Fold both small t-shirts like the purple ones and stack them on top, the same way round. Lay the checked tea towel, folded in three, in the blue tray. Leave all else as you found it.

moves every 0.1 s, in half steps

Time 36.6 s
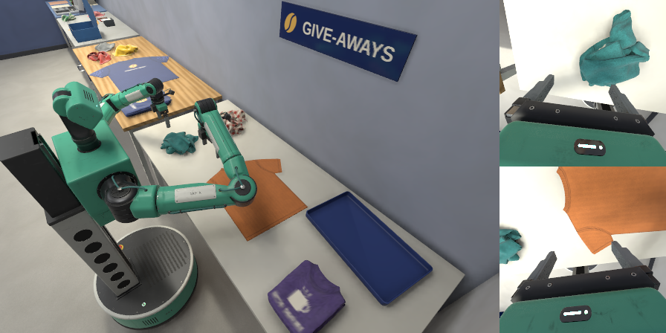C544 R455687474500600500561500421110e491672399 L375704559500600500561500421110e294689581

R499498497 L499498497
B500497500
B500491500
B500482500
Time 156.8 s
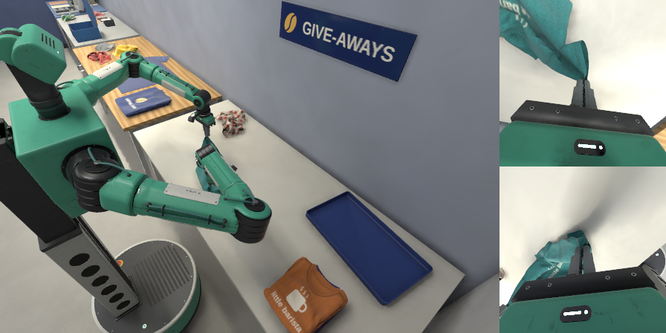C544 R471707440520597516483520404004e498640347 L442703527501600502428500570002e357618554

R548430502493474496500 L510442499506504494500
R553430506493474496500 L513442499507504493500
R554430508494474494500 L513442499507504493500
R555430511494476494500 L510442499506504494500
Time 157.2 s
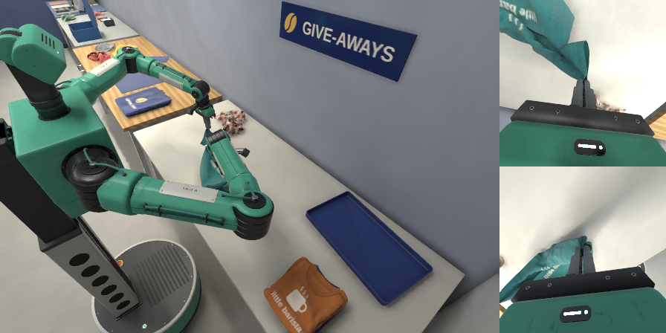C544 R483692441520597516503516401004e499631344 L445691527506600506430500572002e356613554

R558432513493476496500 L509440501506502494500
R557438515495474497500 L511440505504502493500
R558438513496474495500 L516438505505504492500
R556436512494476494500 L517438506507504493500
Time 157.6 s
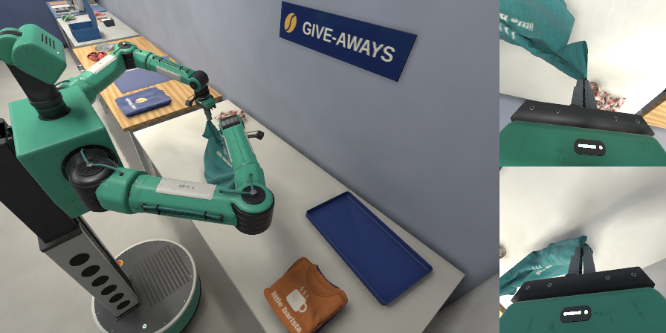C544 R496679444520597516522511403004e500623343 L448678528511599510432501573002e355608553

R556434512495478492500 L517440506506504494500e507470493
R559432516498478492500 L520440510506504494500
R557434518498480492500 L521440511507504493500
R556434519498480492500 L526438514507504493500
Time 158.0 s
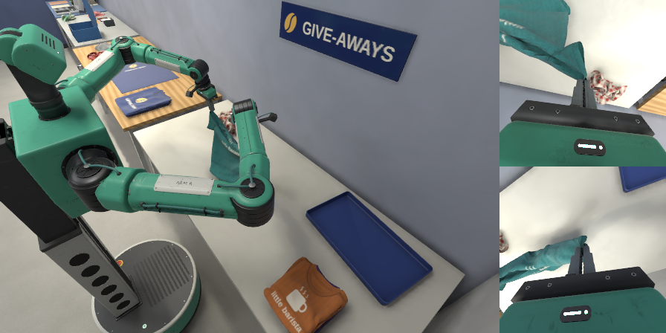C544 R509665447522596517538507408004e500618345 L452665530516598514434500575002e355602552

R554436520498480492500e501468524 L530436517507504493500
R555440521498480492500 L529440518507504493500
R555440521498482492500 L529440518507504493500e515474488
R555438521498482492500 L530438519507504493500
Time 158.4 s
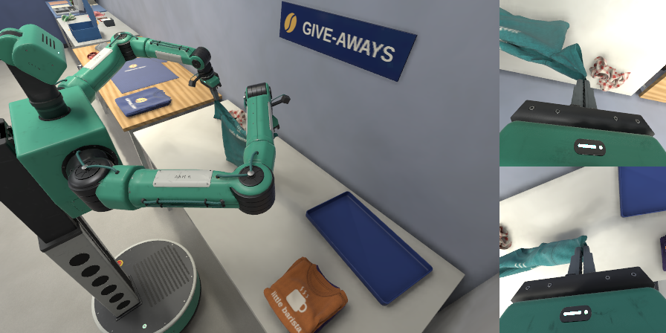C544 R521651452525595519552504414004e500611350 L459652534522596518436500577002e358596550

R555440521498482492500 L532438520507504493500
R545452519500484493500 L528450520506502494500
R530466517499488494500 L522464514505502496500
R515482507 L511480505
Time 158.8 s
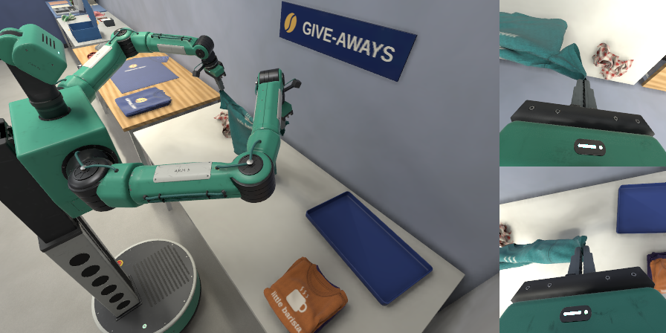C544 R531642456526594521561500421004e500608355 L466642538526594522438499578002e361593548

R503492502 L502492501
R498496499501500498500
hold
hold
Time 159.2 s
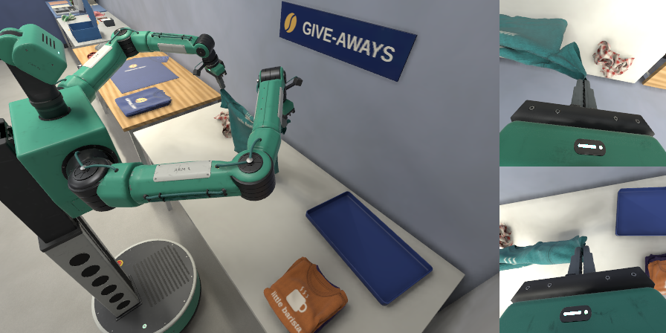C544 R532641457527594521562500421004e500607355 L466641538526594522438499578002e361592548

hold
L496498500
hold
hold
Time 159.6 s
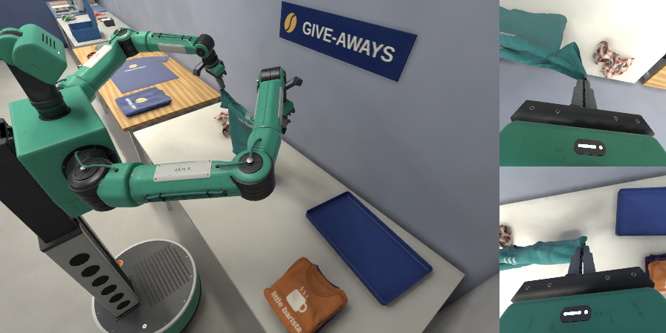C544 R532641457527594521562500421004e500607355 L466641538526594522438499578002e361592548

L497498501
hold
hold
hold
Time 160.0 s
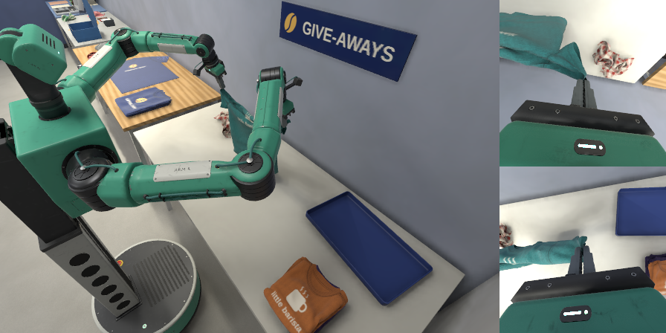C544 R532641457527594521562500421004e500607355 L466641538526594522438499578002e361592548

hold
hold
hold
hold
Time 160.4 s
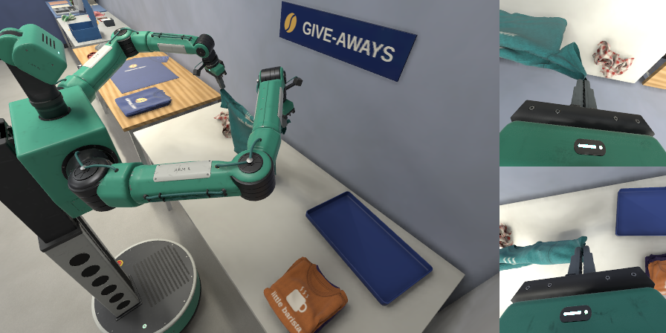C544 R532641457527594521562500421004e500607355 L466641538526594522438499578002e361592548

hold
hold
hold
hold
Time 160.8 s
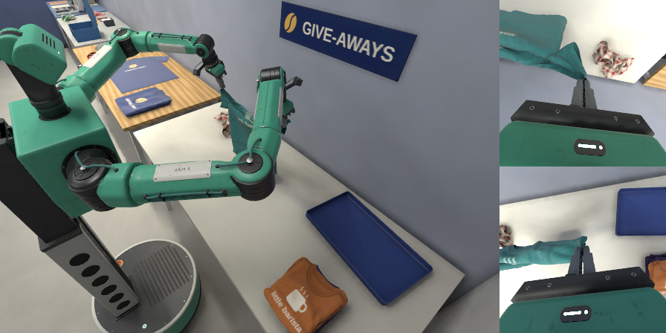C544 R532641457527594521562500421004e500607355 L466641538526594522438499578002e361592548

hold
hold
hold
hold
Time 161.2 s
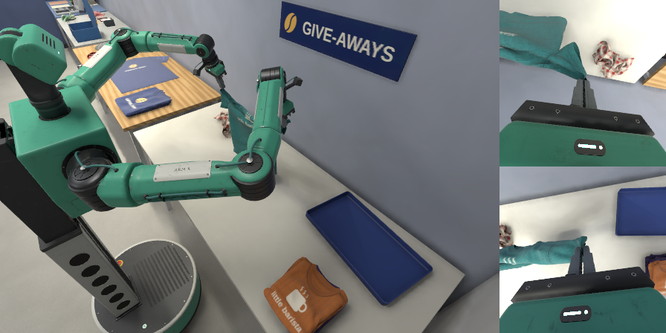C544 R532641457527594521562500421004e500607355 L466641538526594522438499578002e361592548

hold
hold
hold
hold
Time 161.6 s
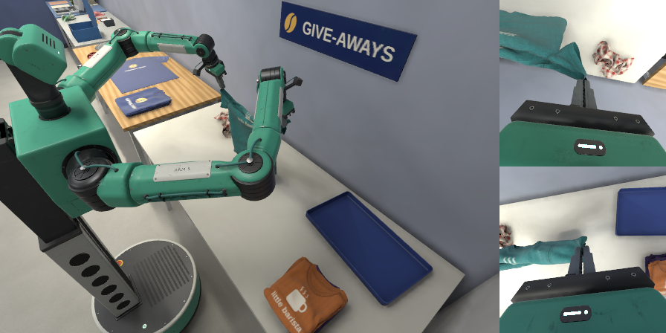C544 R532641457527594521562500421004e500607355 L466641538526594522438499578002e361592548

R511498509501500498500 L509498508501500498500
R526500522503500495500 L523500520503500495500
R545506534504500493500 L538500534506500494500e528506489
R560512540505500492500 L547500545507500493500e532506487
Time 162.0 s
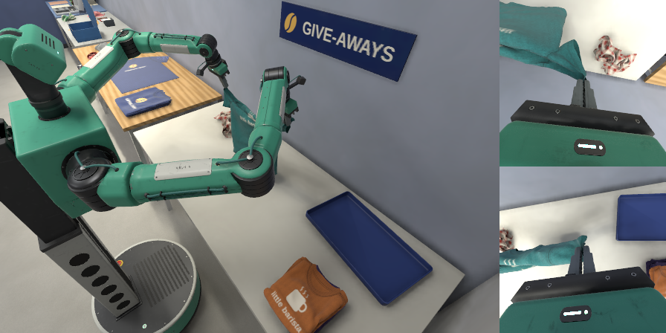C544 R538641461530593523562500421004e500608359 L471641543529593524438499578002e364593547

R562514544508500491500 L551502547508500491500e535510487
R560514543508500491500 L549508546508500488500
R556512543506500490500 L545512545506500490500
R555514544506500490500 L544516547507502493500
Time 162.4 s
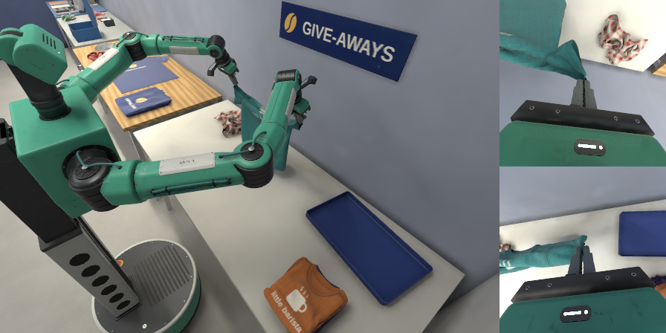C544 R552645471535590527562500421004e500610369 L483643553534590528438499578002e370596544

R557524544505500492500 L548526547506500494500
R558534539503500495500 L552536545504500493500
R554542534503500495500 L548546540503500495500e551534476
R542548524 L535550534
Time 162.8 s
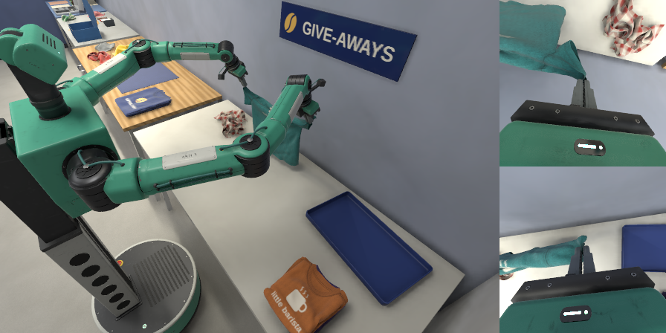C544 R565652480538588530562500421004e498614381 L494651563537588530438499578002e379602541

R515548507 L510548514
R489546491 L485548493
R466544471500500500500 L460546477
R451548457499500502500 L444548464499500502500
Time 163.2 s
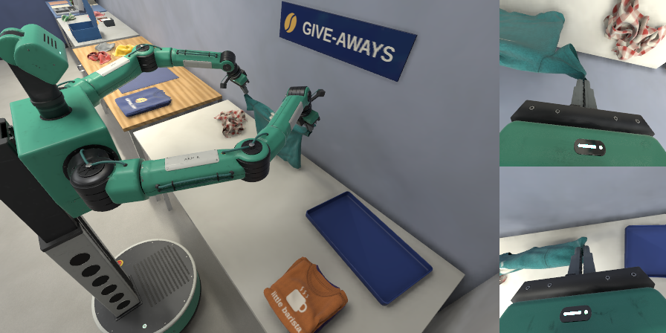C544 R564663479539587530562500421004e499619379 L493662563538587531438499578002e378607542

R446552454499500502500 L439550458498500503500
R446552458498500503500 L443552456497500505500e467510519
R448552462 L450552459
R452550464498500503500 L457550463
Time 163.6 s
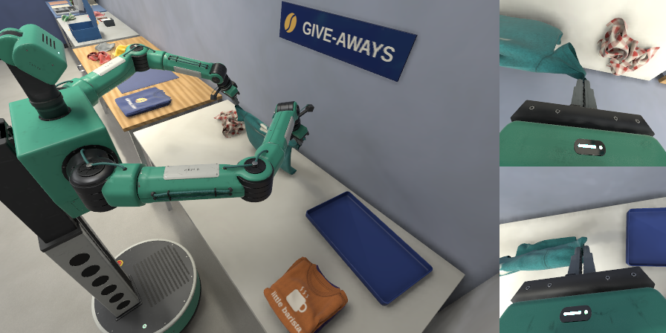C544 R553675470537588529562499421004e501624366 L481673554536588530438499578002e369609548

R453550463 L458550466498502503500
R455548462498500503500 L457550468
R455550462 L457550468496500502500
R453554465 L457552468
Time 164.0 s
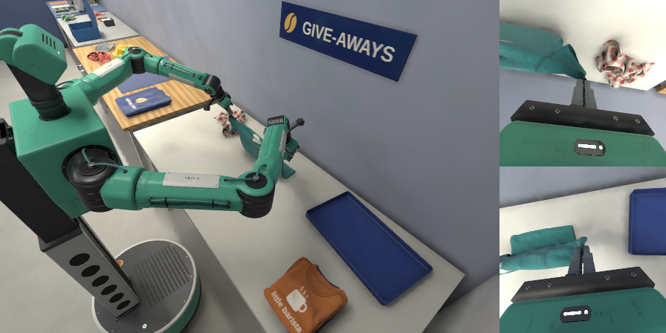C544 R543686462536589528562500421004e501628356 L472685547535589529438499578002e364613551

R455554466499500502500 L457552468499500502500e486518507
R458552466498500503500 L458552466499500502500e490516505
R457552463 L458550466498500503500
R454550464498498503500 L455550466
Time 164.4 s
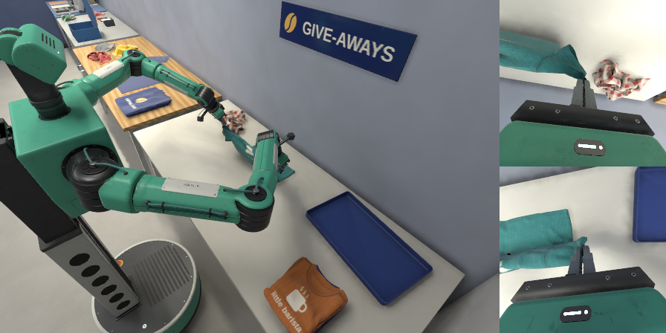C544 R534698455535590527561500421004e500633349 L463697540534590528438499578002e361617552

R453546465 L452550467499500502500
R451548466499500502500 L452552464499500502500
R452550464496500502500 L452554464498500503500
R454550464496500502500 L453554465498500503500
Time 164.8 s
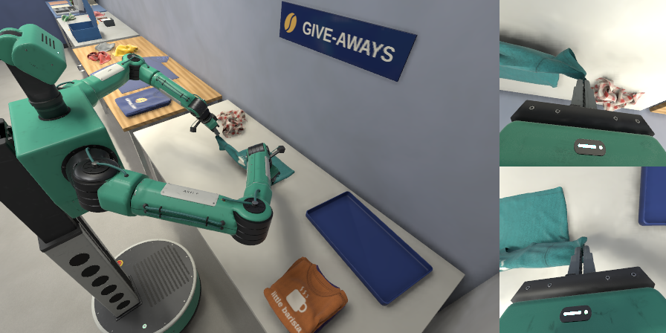C544 R524709447533591526562500421004e498637343 L453708533532591527438499578002e357623554

R453552463498500503500 L453554463498500503500
R450548463498500503500e495512482 L452550460498500503500
R450544463 L453548463496502502500
R452540464498500503500 L453546465496502502500e493524500
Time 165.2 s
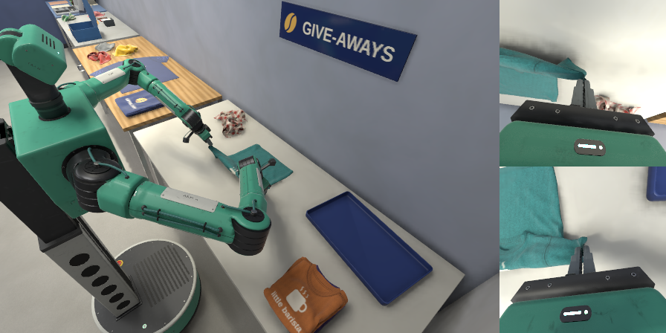C544 R514720439531592524562500421004e497640337 L443720525530592525438499578002e355629554

R448542462 L451544462498500503500e499524497
R448540459498500503500 L450540456498500503500e499524497
R446536458495500504500 L448536455498500503500
R446528458 L447532457498500503500
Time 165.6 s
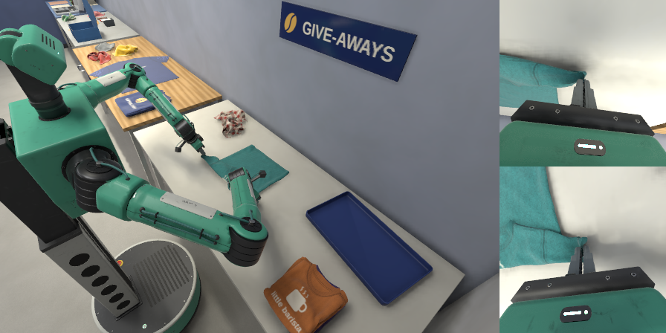C544 R503729431529593522562500421004e495643332 L433729516528593523438499578002e353634554

R454522464498500503500 L454524464498500503500
R468514475 L467514474
R483506486 L481506485499500502500
R493500496
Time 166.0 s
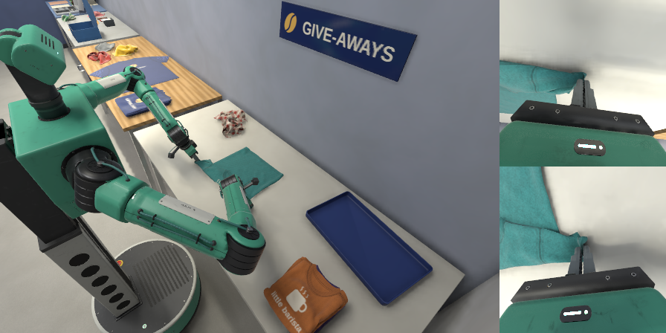C544 R496732425527594521562500421004e493645328 L426733510527594523438499578002e352638554

hold
hold
hold
hold
L497502501500500500524
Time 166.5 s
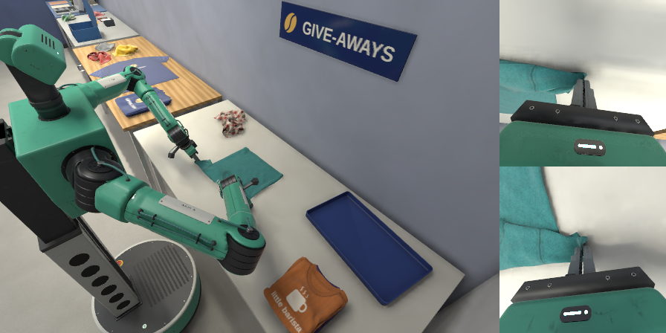C544 R496732425527594521562500421004e493645328 L426733510526594522438499578002e352637554

L497504501
L497504501
L497502501
L497502501
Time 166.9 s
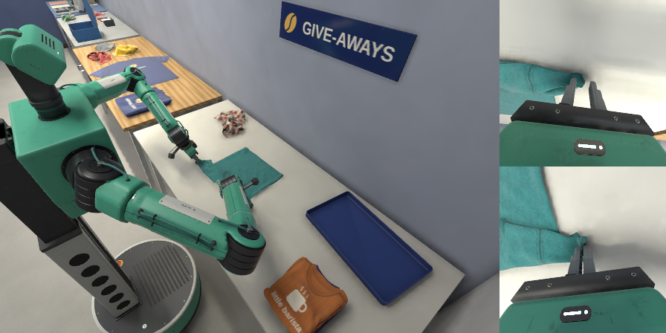C544 R496732425527594521562500421004e493645329 L426734510526594522438499578026e352638554

hold
hold
hold
L492482505494494501504
L486466510491486504500
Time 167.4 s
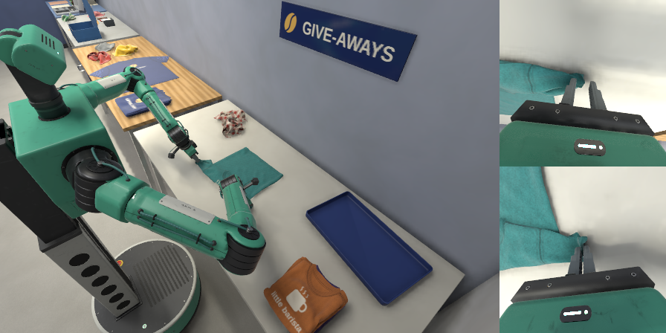C544 R496732425527594521562500421004e493645329 L425733511525594521436500577030e351637554

L486454510487474506500
L491454504484462506500
L504458500484450506500
L517466496484444506500
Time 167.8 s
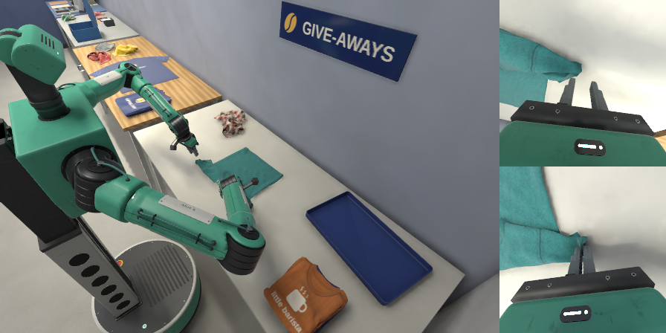C544 R496732425527594521562500421004e493645328 L424723512516597516418504557030e348633556

L528474494484442506500e531500492
L534478491484440506500e538504489
L539480487485440505500e542506486
L539486484487440506500e543510485
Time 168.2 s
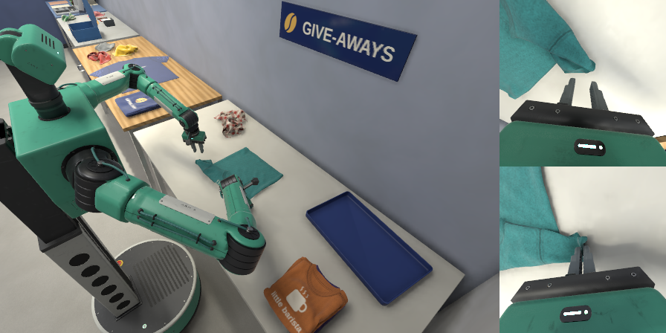C544 R496732425527594521562500421004e493645329 L431719510506599509401504515030e355634554

L541488484487440506500
L541494484484442506500
L537498483484442511500
L532502483483444515500
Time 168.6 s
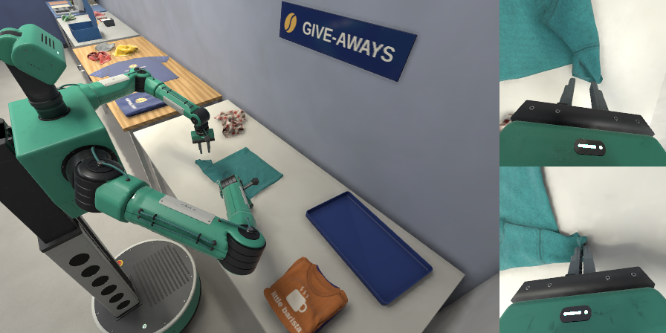C544 R496732425527594521562500421004e493645329 L440717507497600499404497471030e363638550

L532506480482444517500
L532510480482444517500e538522477
L532514483482444517500e536520478
L531518484482446517500
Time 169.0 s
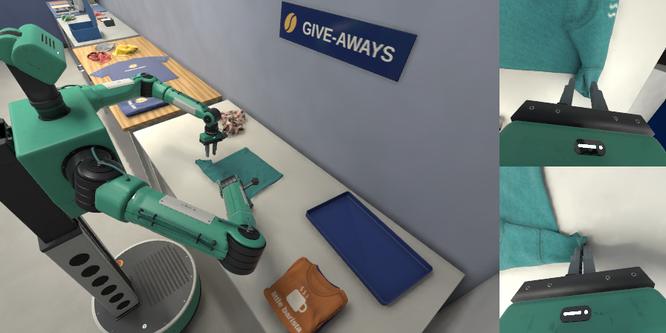C544 R496732425527594521562500421004e493645328 L448720503488598482426479436030e371642545

L532522483481446519500
L532524483482446517500
L527522484487456513500
L519518489489468510500
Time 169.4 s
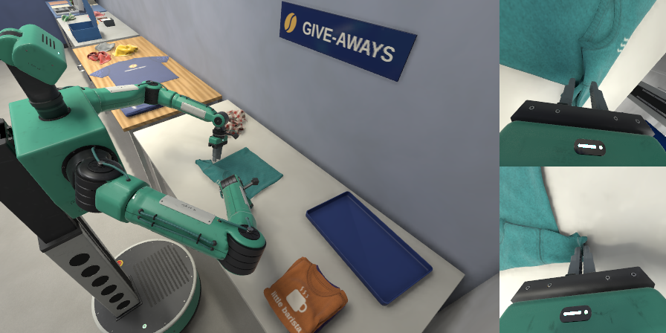C544 R496732425527594521562500421004e493645328 L455725499485592465459462417030e376650540

L509508494494482506500
L499502497
L498498499
hold
hold
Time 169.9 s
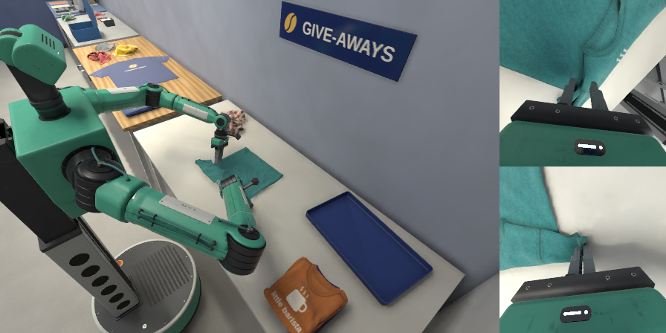C544 R496732425527594521562500421004e493645328 L457726498486591461467459415030e376651539

L496498502494500501500
L494500501488500504500
L491504499481500507500
L490506496476498508500
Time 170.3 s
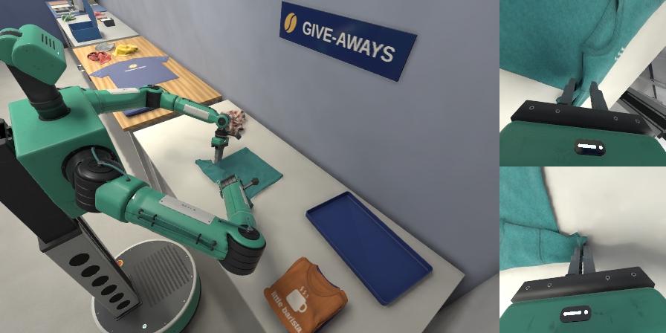C544 R496732425527594521562500421004e493645328 L456727498483587454468451419030e376654538

L490508496475498510500
L493508496475498510500
L493508493474498512500
L492508495475500510500e519522474
